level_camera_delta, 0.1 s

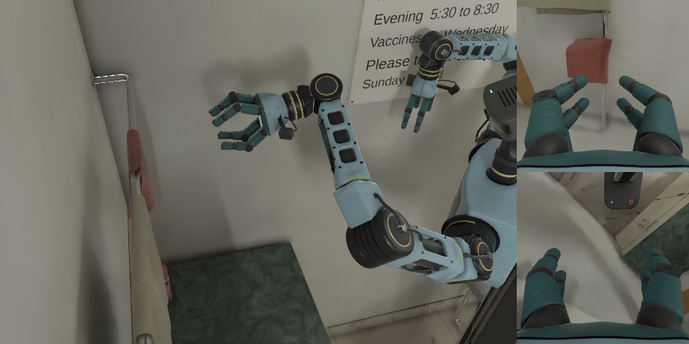R 480 730 1127, 0 100 0, -51 0 -86, 112, tips 19 -66 131, 19 66 131, -19 66 131, -19 -66 131. L -71 508 734, -95 21 -24, -20 -98 -5, 42, tips 19 30 131, 19 -29 131, -19 -29 131, -19 30 131. Camera 2161, 0 65 76, 100 0 0

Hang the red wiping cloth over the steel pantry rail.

done
